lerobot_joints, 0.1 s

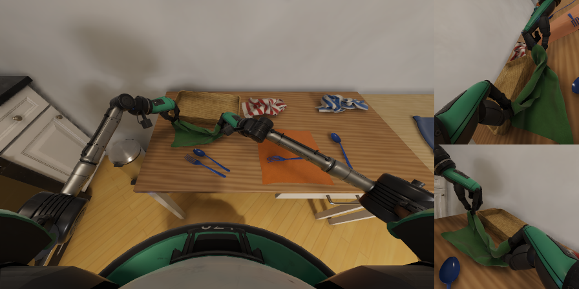R joints 36 38 -58 103 26 -35 51, 509 -10 901, 15 43 -89, 91 28 29, 0, tips 13 42 124, 24 50 126, 3 44 124, -10 43 56, -22 42 51. L joints 25 30 -16 89 64 -59 -45, 566 186 915, 24 -14 -96, -60 76 -26, 0, tips 17 -39 125, 24 -50 126, 8 -47 125, -10 -43 56, -22 -42 51. Torso joints 331. Base. Head 0 52. Camera 95 0 1377, 58 0 -82, 0 -100 0
{"right_j1.pos": 36.2, "right_j2.pos": 38.3, "right_j3.pos": -58.3, "right_j4.pos": 103.2, "right_j5.pos": 26.0, "right_j6.pos": -35.4, "right_j7.pos": 50.7, "right_grip.pos": 0, "right_thumb_x.pos": 12.8, "right_thumb_y.pos": 42.4, "right_thumb_z.pos": 123.8, "right_index_x.pos": 24.3, "right_index_y.pos": 50.0, "right_index_z.pos": 125.6, "right_middle_x.pos": 3.0, "right_middle_y.pos": 44.5, "right_middle_z.pos": 124.0, "right_ring_x.pos": -10.1, "right_ring_y.pos": 43.4, "right_ring_z.pos": 55.7, "right_little_x.pos": -21.8, "right_little_y.pos": 41.5, "right_little_z.pos": 51.1, "left_j1.pos": 25.2, "left_j2.pos": 29.7, "left_j3.pos": -15.5, "left_j4.pos": 88.8, "left_j5.pos": 63.5, "left_j6.pos": -59.5, "left_j7.pos": -45.0, "left_grip.pos": 0, "left_thumb_x.pos": 17.3, "left_thumb_y.pos": -39.2, "left_thumb_z.pos": 125.0, "left_index_x.pos": 24.3, "left_index_y.pos": -50.1, "left_index_z.pos": 125.7, "left_middle_x.pos": 7.5, "left_middle_y.pos": -46.6, "left_middle_z.pos": 125.1, "left_ring_x.pos": -10.2, "left_ring_y.pos": -43.1, "left_ring_z.pos": 56.0, "left_little_x.pos": -21.6, "left_little_y.pos": -41.7, "left_little_z.pos": 51.0, "t1.pos": 330.5, "forward.pos": 0.0, "left.pos": 0.0, "turn_left.pos": 0.0, "pan.pos": -0.1, "tilt.pos": 51.9}

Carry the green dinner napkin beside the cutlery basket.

{"right_j1.pos": 30.5, "right_j2.pos": 34.2, "right_j3.pos": -54.0, "right_j4.pos": 102.4, "right_j5.pos": 13.5, "right_j6.pos": -39.5, "right_j7.pos": 58.2, "right_grip.pos": 0, "right_thumb_x.pos": 16.6, "right_thumb_y.pos": 58.2, "right_thumb_z.pos": 117.7, "right_index_x.pos": 21.0, "right_index_y.pos": 38.1, "right_index_z.pos": 121.4, "right_middle_x.pos": 4.7, "right_middle_y.pos": 38.8, "right_middle_z.pos": 120.7, "right_ring_x.pos": -10.3, "right_ring_y.pos": 43.7, "right_ring_z.pos": 55.4, "right_little_x.pos": -21.1, "right_little_y.pos": 40.7, "right_little_z.pos": 52.0, "left_j1.pos": 26.4, "left_j2.pos": 28.0, "left_j3.pos": -16.7, "left_j4.pos": 85.4, "left_j5.pos": 63.0, "left_j6.pos": -57.9, "left_j7.pos": -46.6, "left_grip.pos": 0, "left_thumb_x.pos": 16.5, "left_thumb_y.pos": -59.2, "left_thumb_z.pos": 117.6, "left_index_x.pos": 20.6, "left_index_y.pos": -39.0, "left_index_z.pos": 121.5, "left_middle_x.pos": 5.2, "left_middle_y.pos": -38.5, "left_middle_z.pos": 120.3, "left_ring_x.pos": -10.3, "left_ring_y.pos": -43.3, "left_ring_z.pos": 56.0, "left_little_x.pos": -21.1, "left_little_y.pos": -41.5, "left_little_z.pos": 51.5, "t1.pos": 330.5, "forward.pos": -0.1, "left.pos": 0.0, "turn_left.pos": 0.0, "pan.pos": 0.0, "tilt.pos": 51.9}
